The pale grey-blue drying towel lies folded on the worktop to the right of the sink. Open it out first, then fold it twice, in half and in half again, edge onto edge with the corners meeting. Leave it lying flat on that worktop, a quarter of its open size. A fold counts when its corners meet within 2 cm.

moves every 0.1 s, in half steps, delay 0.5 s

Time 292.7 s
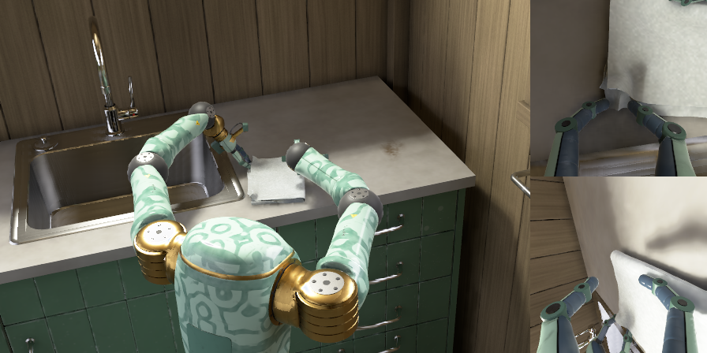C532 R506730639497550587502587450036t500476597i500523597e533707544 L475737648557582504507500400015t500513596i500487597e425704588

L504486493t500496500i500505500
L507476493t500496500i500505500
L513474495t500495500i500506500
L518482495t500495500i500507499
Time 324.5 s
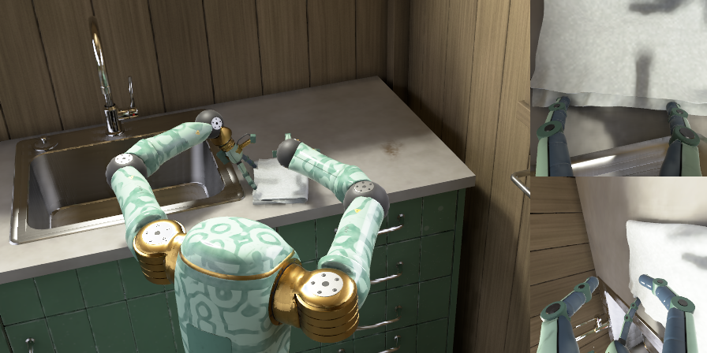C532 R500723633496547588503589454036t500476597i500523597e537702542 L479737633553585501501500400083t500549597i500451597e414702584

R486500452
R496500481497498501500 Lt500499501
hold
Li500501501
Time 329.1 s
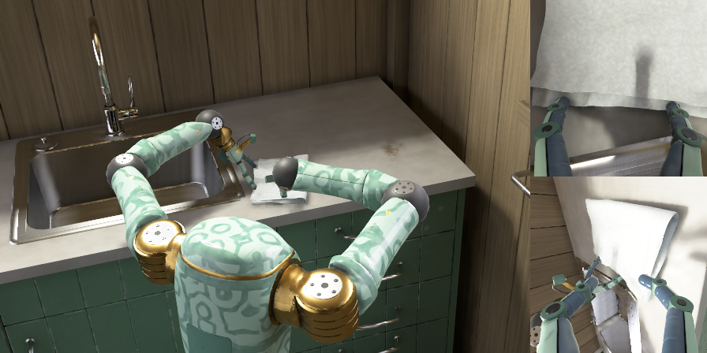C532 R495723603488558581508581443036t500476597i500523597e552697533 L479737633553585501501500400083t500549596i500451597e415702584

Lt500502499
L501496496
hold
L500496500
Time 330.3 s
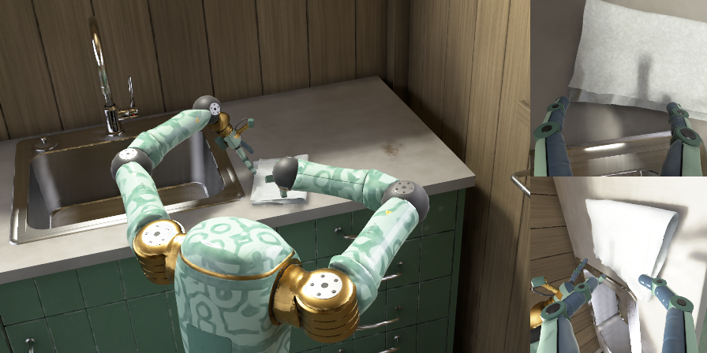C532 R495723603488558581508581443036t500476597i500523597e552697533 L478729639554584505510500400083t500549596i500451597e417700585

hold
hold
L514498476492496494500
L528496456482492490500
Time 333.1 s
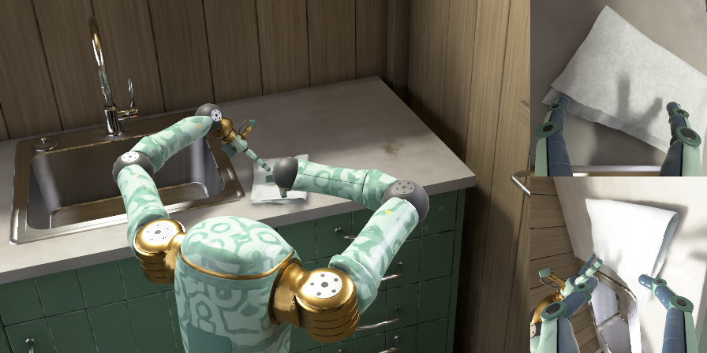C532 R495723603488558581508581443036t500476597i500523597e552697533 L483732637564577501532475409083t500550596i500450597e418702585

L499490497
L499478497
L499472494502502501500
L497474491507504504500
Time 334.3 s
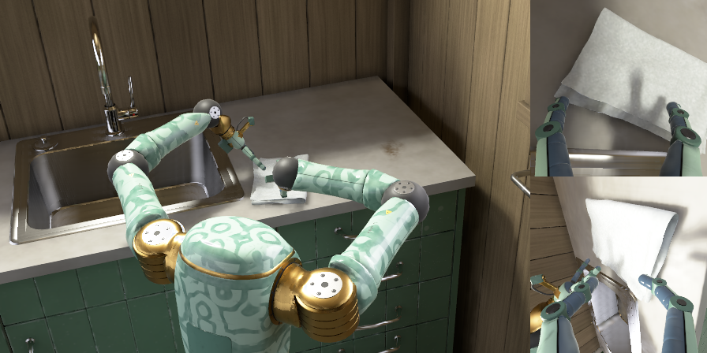C532 R495723603488558581508581443036t500476597i500523597e552697533 L481728636558581508528490405083t500550596i500451597e415700584

R473504508 L506498506496474502500t500488500i500512500e511488502
R466506511 L504498508498470503500t500488500i500512500
R467504509 L506498509498470503500t500489500i500511500
R467504509 L507498507495470504500t500493500i500511500
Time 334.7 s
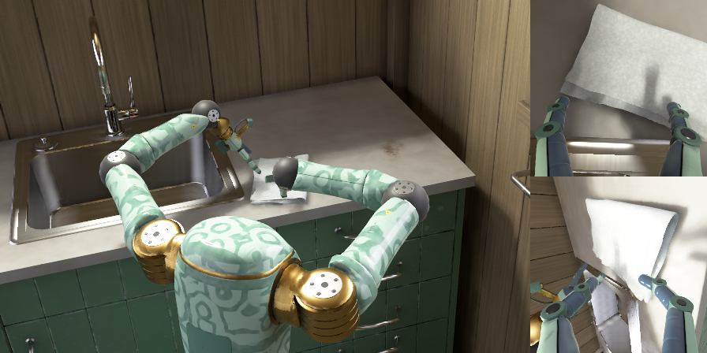C532 R495723603488558581508581443036t500476597i500523597e552697533 L479728635555582514524500403083t500550596i500451597e412699583

R469504510 L507498507495470504500t500495500i500511500
R471504511 L506498509496470502500t500496500i500511500
R473506508 L506496509498472503500t500495500i500512500
R479512505 L507496507498472503500t500494500i500512500
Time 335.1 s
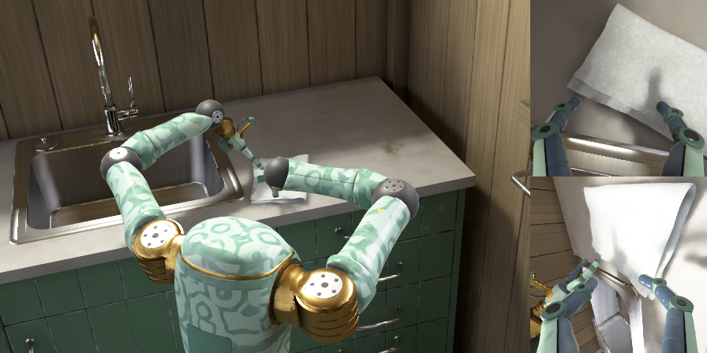C532 R489724606488558581508581443036t500476597i500523597e547698537 L480728637550584523544499410063t500537597i500463597e413697583

R487516505 L507498507496470502500t500492500i500512500
R492516504 L508498510496470502500t500492500i500506500
R493514503 L506498509497470505500t500488500i500506500
R497512501 L507498507497472505500t500488500
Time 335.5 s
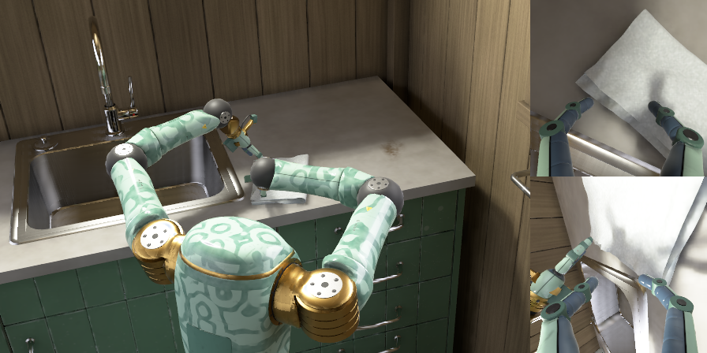C532 R482726609488558581508581443036t500476597i500523597e541699540 L481728640542586530562497422045t500531597i500476597e416695584

R499510497 L507500507496474502500t500496499i500508498
R499510497 L507502507497474501500t500496500i500501500
R499508497 L507504507498476503500t500497500
R502504497 L506506506498476503500
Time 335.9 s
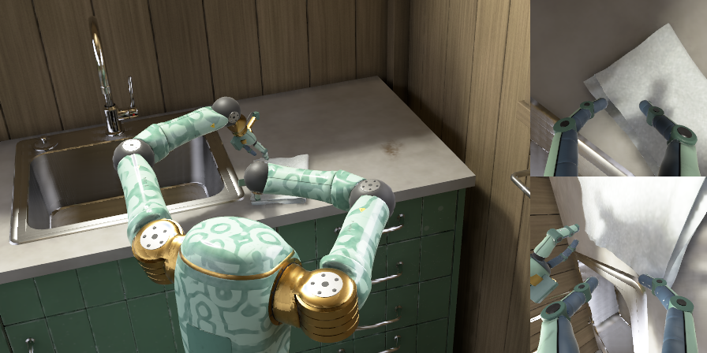C532 R480729610488558581508581443036t500476597i500523597e538701541 L482728643532588536578497438025t500521597i500486597e421693585

R502502497i500501500 L506506506498476503500t500498500i500499500
L506504506498476503500e532490502
L507504507496476502500e535492502
L507502507497476501500e534502506
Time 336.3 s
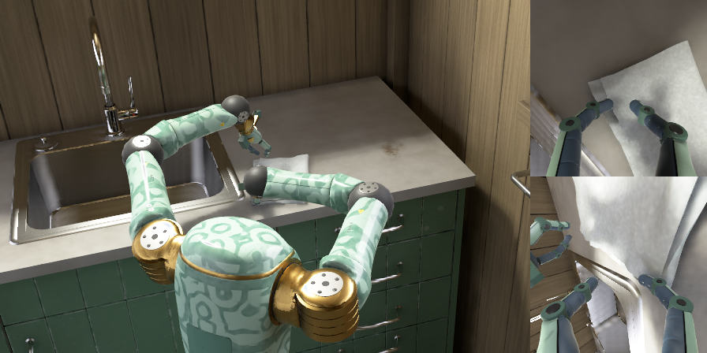C532 R479732610488558581508582443036t500476597i500523597e538702542 L483729645525589538588496452014t500515596i500490597e424693586

R499498497i500503500 L507504507498476503500e537504506
L506506506498476503500
Ri500503500 L506504506498476503500
L504504508496476502500
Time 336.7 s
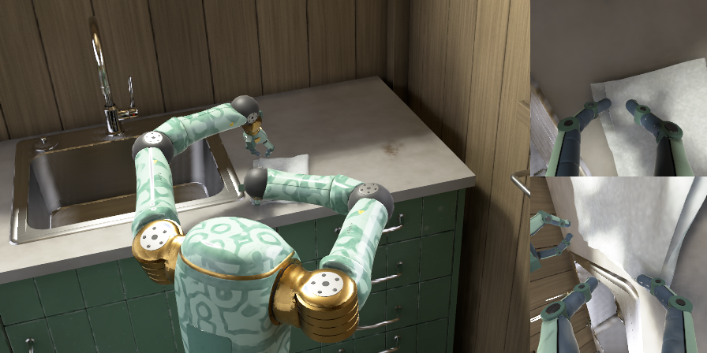C532 R480732610488558581508581443034t500476597i500522597e538703542 L484730647516590540595498468012t500512597i500489597e430691587

Ri500504500 L506504506496478502500
L504502501499486502500
hold
L499498497
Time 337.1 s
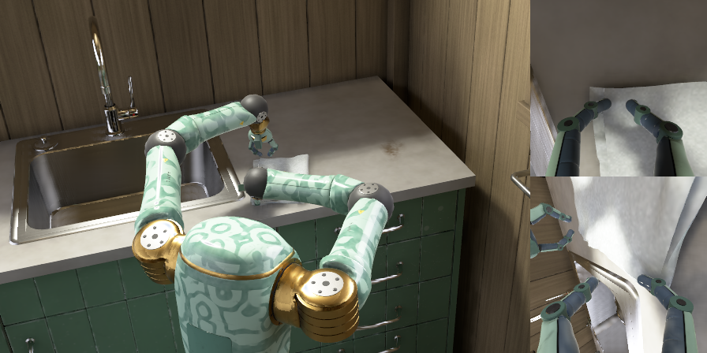C532 R480732610488558581508581443035t500476597i500522597e538703542 L486732650506592540599499488012t500512597i500489597e438691587

Ri500504501
hold
Ri500505501 L501498496
L501508496
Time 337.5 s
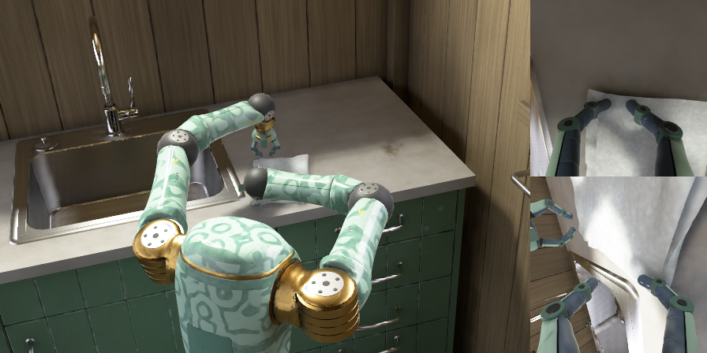C532 R480732610488558581508581443035t500476597i500522596e538703542 L486733651500592539600500499012t500512597i500489597e442692588

L502516494
L501516496
L501512496
hold
Ri500505500
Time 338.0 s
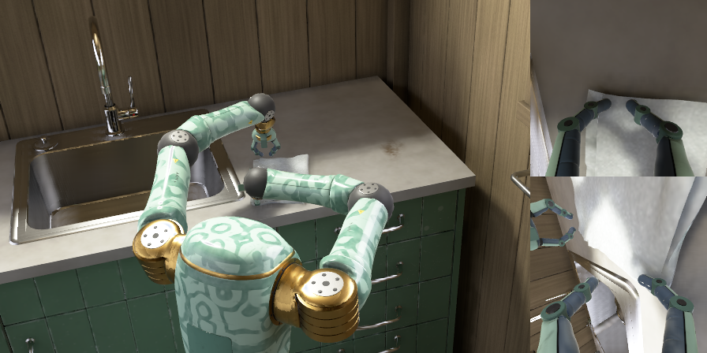C532 R479732610488558581508581443035t500476597i500522597e538703542 L486733651500592539600500499012t500512597i500489597e443692588

hold
hold
Ri500506500 Lt500495500i500505500
hold
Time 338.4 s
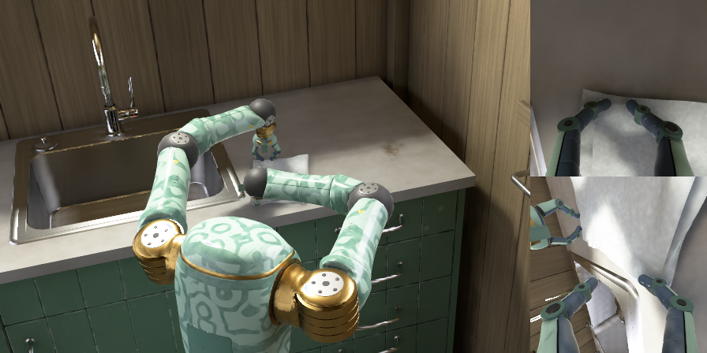C532 R479732610488558581508581443035t500476597i500523597e538703542 L487736651500592539600500499012t500512597i500489597e442693588

Lt500495500
Lt500494500i500505500
Lt500494500i500505500
Ri500506501 Lt500494500i500506500
Lt500493499i500507499
Lt500495499i500508499
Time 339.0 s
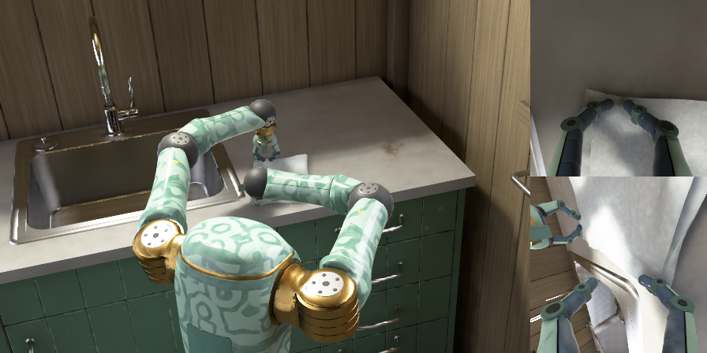C532 R479732610488558581508581443036t500476597i500523596e538703542 L487736651500592539600500499005t500508597i500492597e442693588

Lt500494497i500507497
Lt500490495i500514494
L499502497t500485492i500520489
Lt500484492i500522488
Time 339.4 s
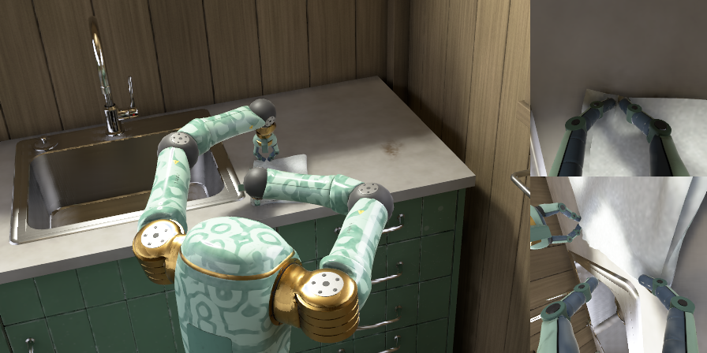C532 R479732610488558581508581443036t500476597i500523597e538703542 L487736651501592539600500499002t500505598i500493598e442693588

hold
Ri500507501
L499494497
Ri500507500 L502482497
L503472495
L503468495
L503474495
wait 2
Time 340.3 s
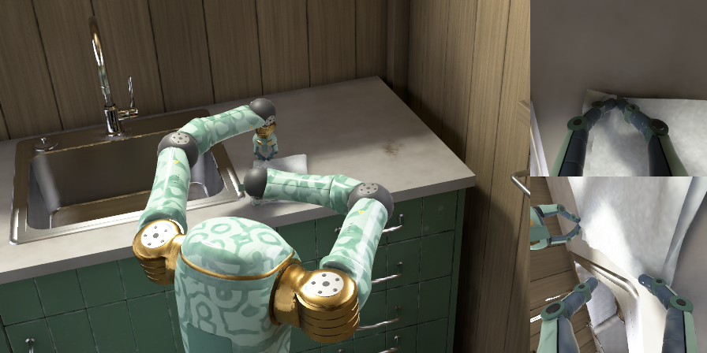C532 R479732610488558581508581443036t500476597i500523597e538703542 L487735651500592539600500499000t500504598i500493598e443693588

hold
hold
hold
hold
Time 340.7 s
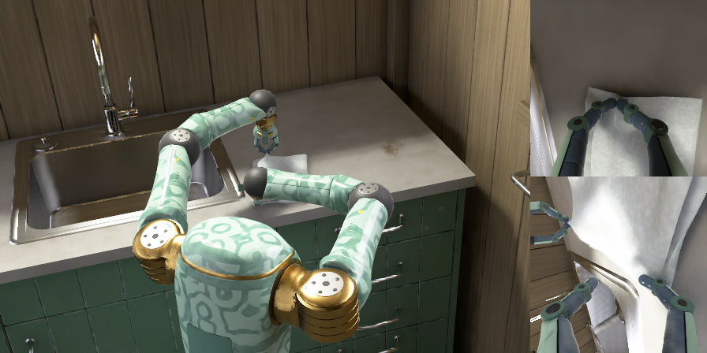C532 R479732610488558581508581443036t500476597i500523597e538703542 L487730651501592539600500499000t500503598i500493598e444691587

hold
hold
hold
hold
hold
Ri500508501
hold
hold
hold
hold
Ri500508500
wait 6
L498498496
L495500497
L493500496
L493500496
L492500497
Ri500508500
L498500496
hold
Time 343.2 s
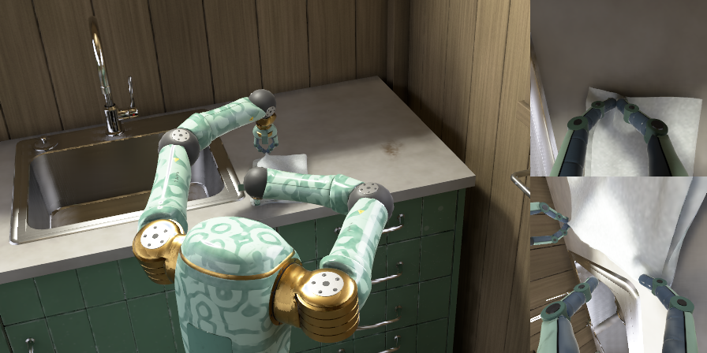C532 R479732610488558581508581443036t500476597i500523597e538703542 L487730651500592539600500499000t500503598i500493598e443691587

hold
hold
hold
hold
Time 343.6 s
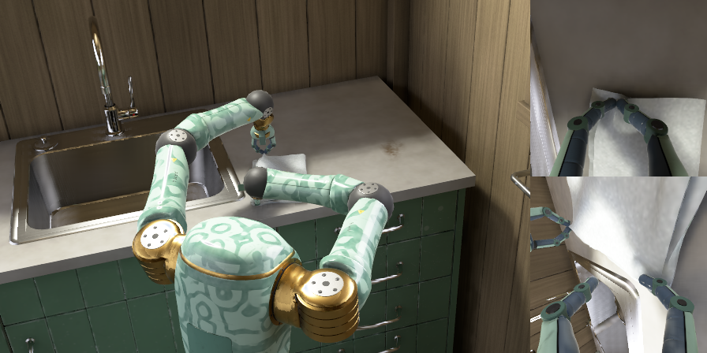C532 R479732610488558581508581443036t500476597i500523597e538703542 L486730651500592539600500499000t500503598i500493598e442691587

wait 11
L496500495
L493502496
L495502497
L495504497
L493504496
L493502496
L497500498
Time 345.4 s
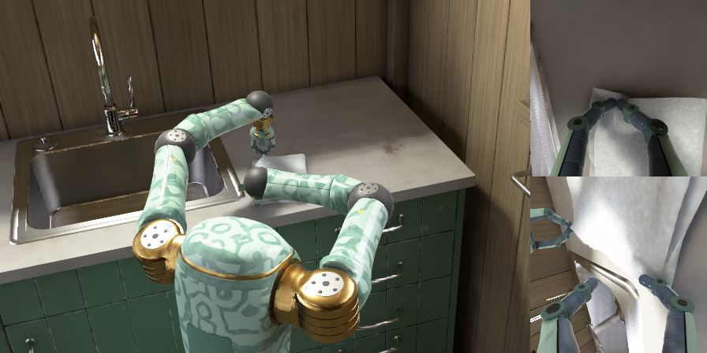C532 R479732610488558581508581443036t500476597i500523597e538703542 L485731651500592539600500499000t500503598i500493598e441691588

hold
hold
hold
hold
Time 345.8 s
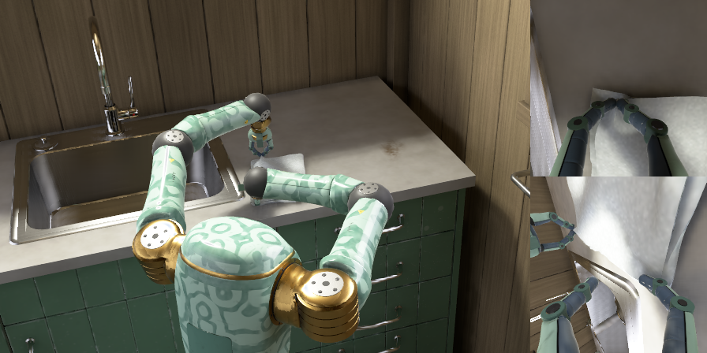C532 R479732610488558581508581443036t500476597i500523597e538703542 L484732651500592539600500499000t500503598i500493598e440692588

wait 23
L499500494t500491496i500516493
L498504496t500514503i500492502
Lt500539501i500465501
Lt500545498i500458498
Li500464496
L501496496
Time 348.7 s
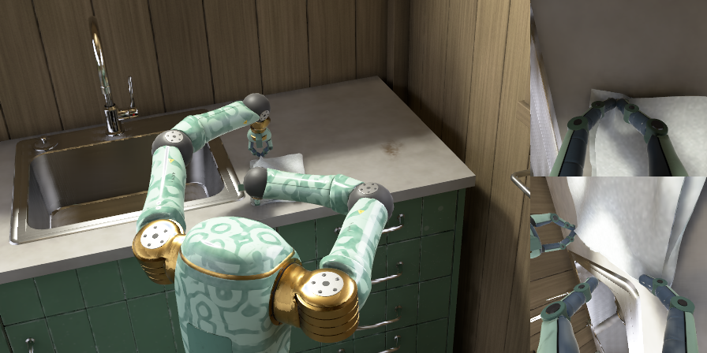C532 R479732610488558581508581443036t500476597i500523597e538703542 L484732651500592539600500499000t500503598i500493598e440692588

L501492496
L501486496i500497499
L501484496
L498484496
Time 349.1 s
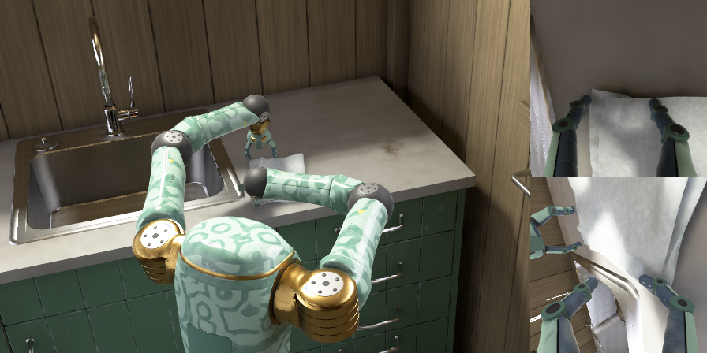C532 R479732610488558581508581443036t500476597i500523597e538703542 L483733651500592539600500499066t500541599i500463601e439692588

L493486496
L491488496
L491488496
L491488496
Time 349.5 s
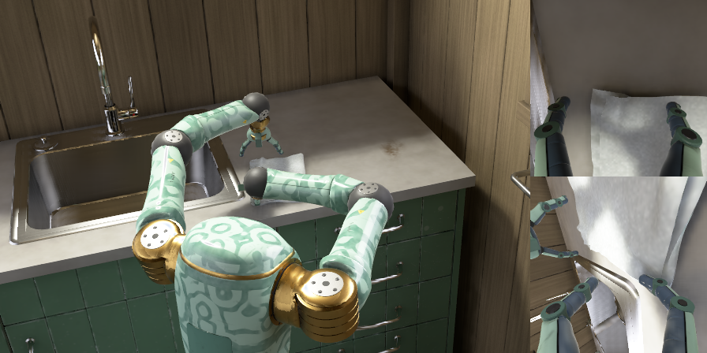C532 R479732610488558581508581443036t500476597i500523597e538703542 L483731651500592539600500499083t500549596i500451597e439692588

L492492497
hold
hold
L501498496
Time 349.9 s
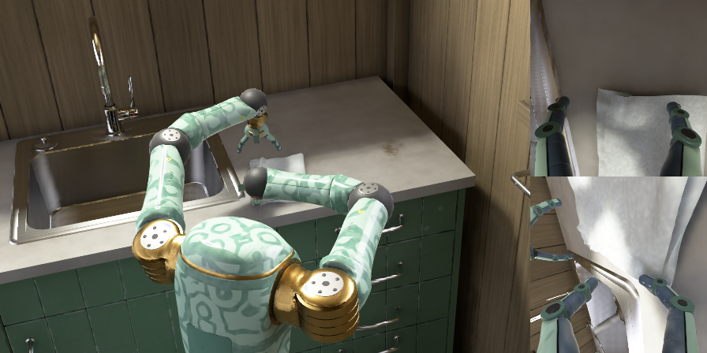C532 R479732610488558581508581443036t500476597i500523597e538703542 L482729651500592539600500499083t500550596i500451597e439690587

L505496496501502498500
L526494494502504487500
L548494489504506476500
L559494487505508472500
L557496488505510472500
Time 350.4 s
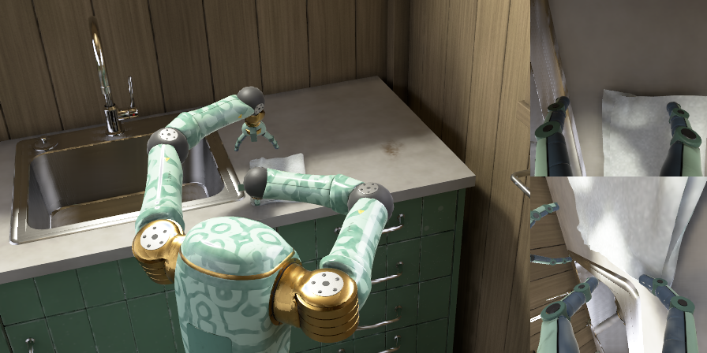C532 R479732610488558581508581443036t500476597i500523597e538703542 L481728651500592539600500499083t500550596i500451597e438690587

L543504490502508479500
L526512494502504487500
L509514497
L498514499
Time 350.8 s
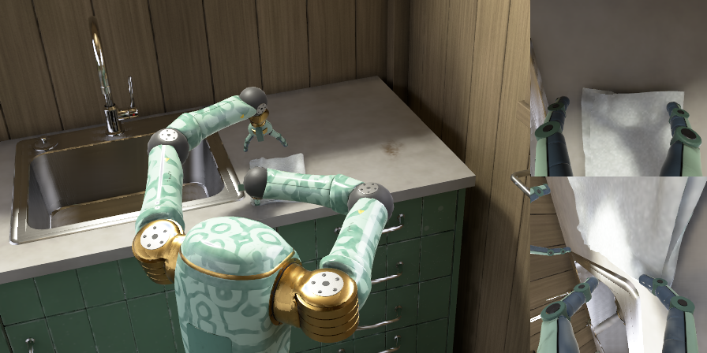C532 R479732610488558581508581443036t500476597i500523597e538703542 L488727650512591540599488495083t500550596i500451597e438690587

L494512498
L492512497
L492510497
L491508499
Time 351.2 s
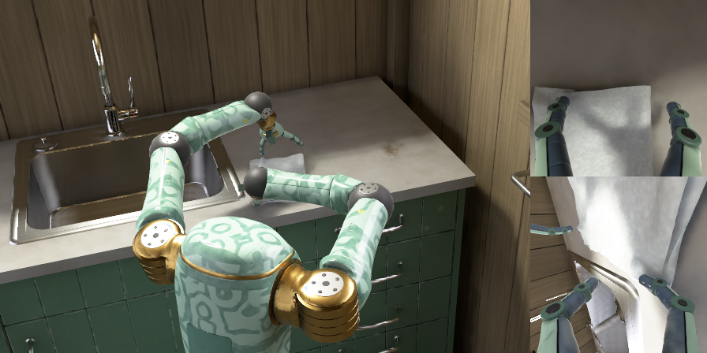C532 R479732610488558581508581443036t500476597i500523597e538703542 L496729649527587541596475490083t500550596i500451597e438693588

L494506498
L497506498
hold
L499498497
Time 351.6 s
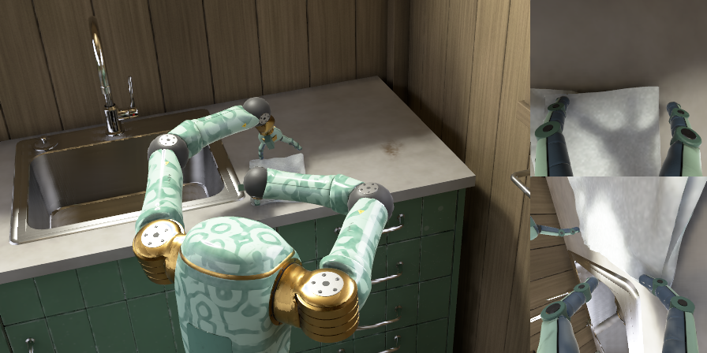C532 R479732610488558581508581443036t500476597i500523597e538703542 L495732649527587541596475491083t500550596i500451597e437694588

L499488497
L499476497
L493472496502500504500
L483476496500500510500
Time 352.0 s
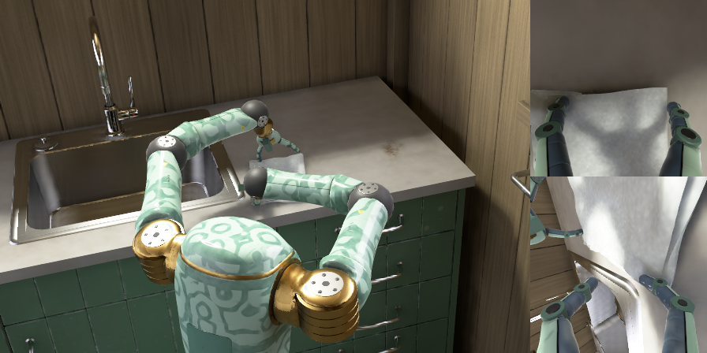C532 R479732610488558581508581443036t500476597i500523597e538703542 L494734650527587541596475490083t500550596i500451597e436695588

L468482500502500518500
L457488502503500524500
L453490502504500527500
L456492501502500526500
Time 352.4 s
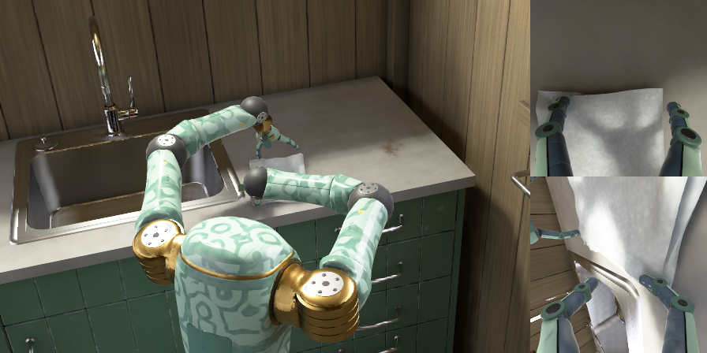C532 R479732610488558581508581443036t500476597i500523597e538703542 L493731650526587541596476491083t500550596i500451597e436694588

Ri500507501 L471496500500500517500
hold
hold
hold
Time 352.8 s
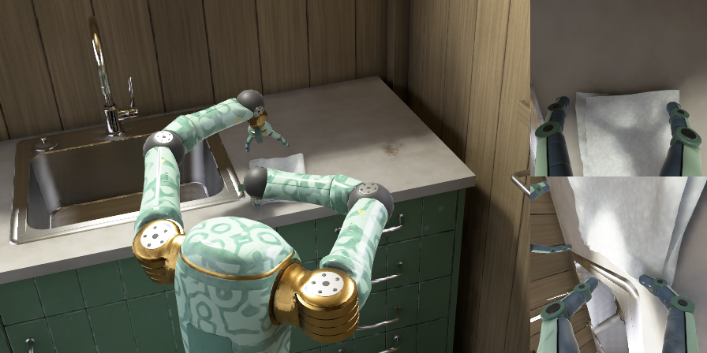C532 R479732610488558581508581443036t500476597i500523597e538703542 L484727651511590543599492490083t500550596i500451597e435691587

R502484497 L501492498495496487500
R502470497 L500486500488490475500
R503462495i500504500 L498482499486488471500
R510462485i500497500 L498482499486488471500
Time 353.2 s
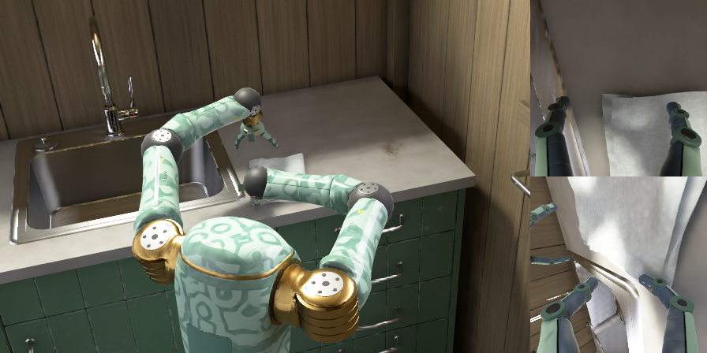C532 R479732610488558581508581443036t500476597i500523597e538703542 L481727651505590543600500490083t500550596i500451597e434690587

R531470465i500494499 L500484500487488469500
R551478445 L503484499487488469500
R562482433 L501484498486488471500
R562482431e566484453 L498484499484488470500
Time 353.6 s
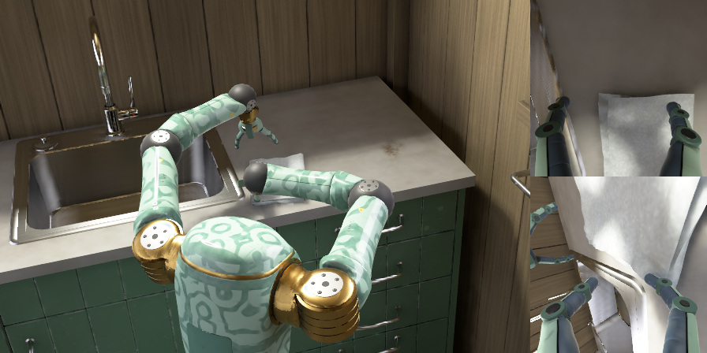C532 R480728610488558581508581442042t500476597i500529598e538701541 L481726652513592538599488495083t500550596i500451597e434691587

R560482432e566482446 L497486501485488468500
R560482432e565488440 L499488502487488469500
R562482431 L502492504486488471500
R558484436 L504498505486488471500
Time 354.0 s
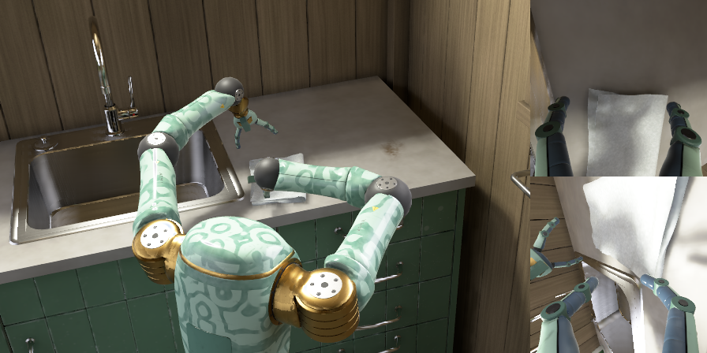C532 R489722600488558581508582443037t500476597i500524597e549697535 L481722653533590529593464508083t500550596i500451597e432693587

R537490460 L504500505486488471500
L501500506486486471500
L500500507485486468500
L501502506485488468500
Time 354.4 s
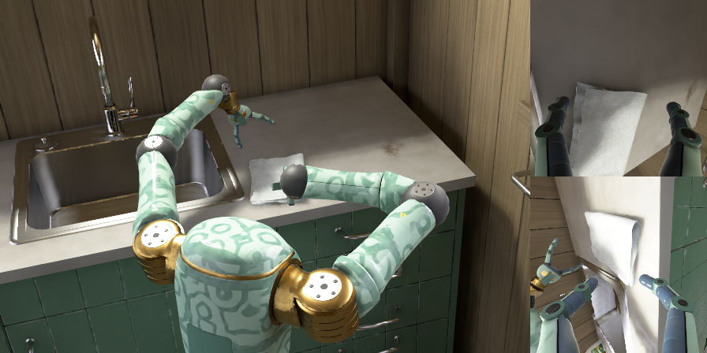C532 R500719588488558581508582443037t500476597i500524597e560694526 L481720654548584524583447519083t500550596i500451597e431694588

L502502504486488471500
L504502505486488471500
L502506504486488471500
L501510503486488471500
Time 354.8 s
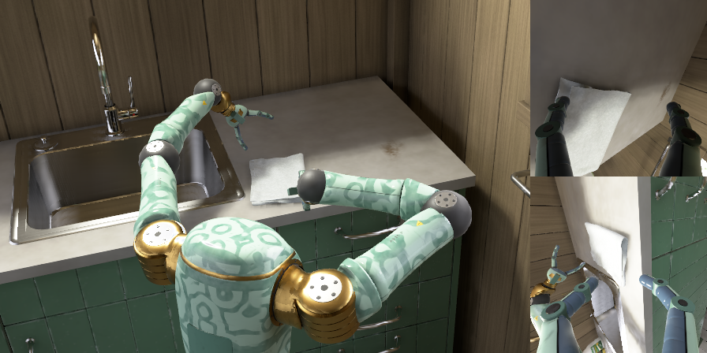C532 R507718581488558581508582443037t500476597i500524597e567693516 L482720656566573520564432535083t500550596i500451597e432699588

L499512504487488469500
R501498496 L501512503487488469500
L501514503486488471500
L501512503487488472500
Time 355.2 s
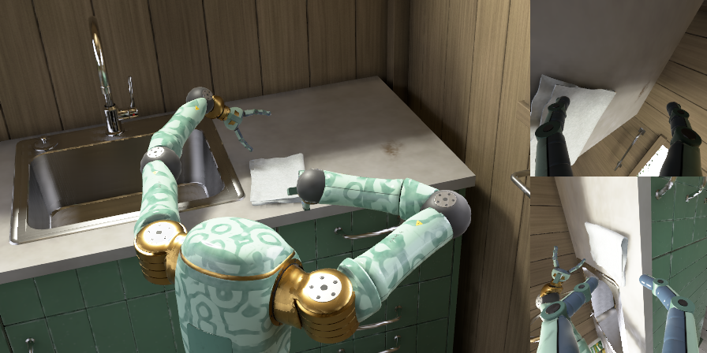C532 R507718581488558581508582443037t500476597i500524597e567693517 L483721658577561519547425547083t500550596i500451597e432702589

L501506498492492483500
L501500496497498493500
hold
hold
